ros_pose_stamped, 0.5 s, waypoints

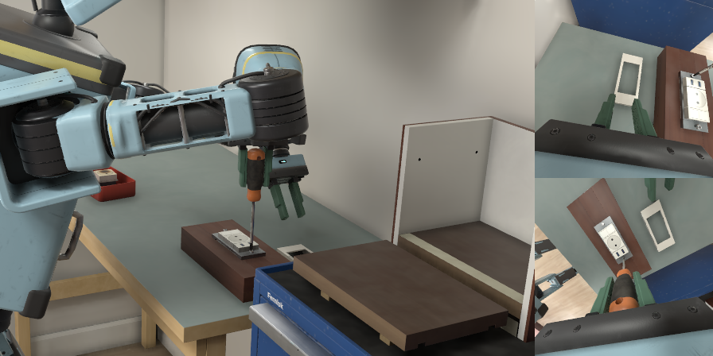R 431 -48 207, 0 -1 -100, 99 -12 0, 33. L 561 77 86, 12 -63 -77, -98 -18 0, 30. Base. Camera -88 -1563 728, 32 90 -31, 95 -32 5
right_pose: {position: {x: 0.4309, y: -0.0481, z: 0.2068}, orientation: {x: 0.749, y: 0.663, z: -0.004, w: 0.004}}
right_gripper: {position: 0.0327}
left_pose: {position: {x: 0.5612, y: 0.0774, z: 0.0860}, orientation: {x: 0.721, y: -0.603, z: 0.262, w: 0.218}}
left_gripper: {position: 0.0298}
base: {forward: 0.0000, left: 0.0000, turn_left: 0.000}

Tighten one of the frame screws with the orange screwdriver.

right_pose: {position: {x: 0.4290, y: -0.0503, z: 0.2065}, orientation: {x: 0.246, y: 0.969, z: -0.003, w: 0.003}}
right_gripper: {position: 0.0000}
left_pose: {position: {x: 0.5611, y: 0.0774, z: 0.0857}, orientation: {x: 0.721, y: -0.603, z: 0.262, w: 0.218}}
